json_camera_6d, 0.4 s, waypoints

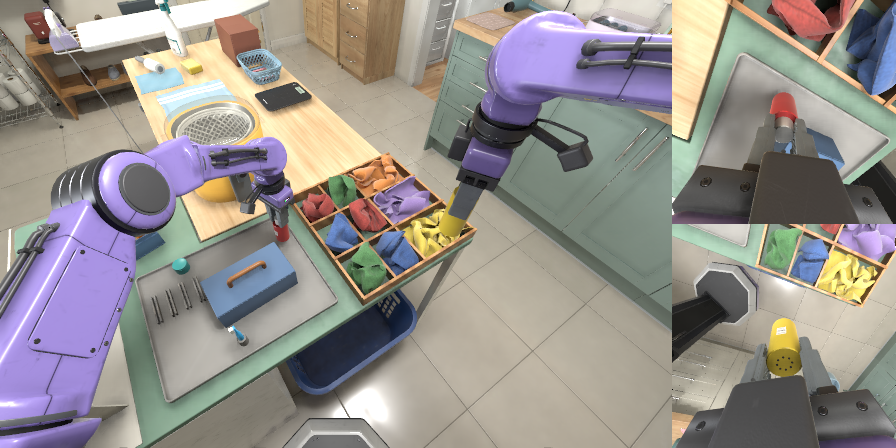R 200 -37 475, 0 61 79, 46 -70 54, 38. L -152 -15 808, 0 61 79, 79 49 -38, 23. Base. Head 0 52. Camera 742, 0 -62 -79
{"right": {"position": [0.200, -0.037, 0.475], "rotation": [-0.887, -0.366, 0.282, 0.462, -0.700, 0.544], "gripper": 0.038}, "left": {"position": [-0.152, -0.015, 0.808], "rotation": [0.617, -0.621, 0.483, 0.787, 0.487, -0.379], "gripper": 0.023}, "base": [0.000, 0.000, 0.000], "head": [0.000, 0.907]}

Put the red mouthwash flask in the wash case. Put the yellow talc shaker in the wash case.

{"right": {"position": [0.200, -0.037, 0.475], "rotation": [-0.887, -0.366, 0.281, 0.462, -0.701, 0.544], "gripper": 0.000}, "left": {"position": [-0.151, -0.039, 0.776], "rotation": [0.616, -0.622, 0.483, 0.787, 0.486, -0.379], "gripper": 0.000}, "base": [0.000, 0.000, 0.000], "head": [0.002, 0.908]}
